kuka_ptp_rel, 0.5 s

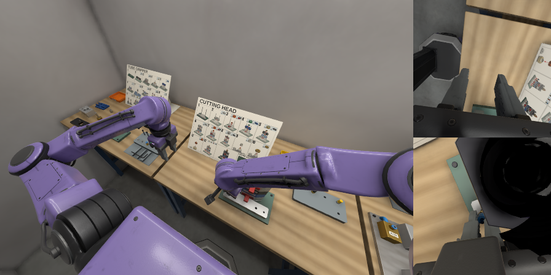R joints 125 -11 54 107 -58 -57 128, 366 73 70, 20 -3 -98, -17 -98 0, 12. L joints 151 98 43 137 -37 -131 1, 335 335 200, 0 0 -100, 100 0 0, 42. Torso joints 786. Base. Camera 119 39 651, 59 33 -73, 49 -87 0

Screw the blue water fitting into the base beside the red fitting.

R: PTP_REL {A1 -1.07, A2 -1.27, A3 -1.31, A4 -0.67, A5 -1.42, A6 1.51, A7 0.39}
R: GRIP(0.3)
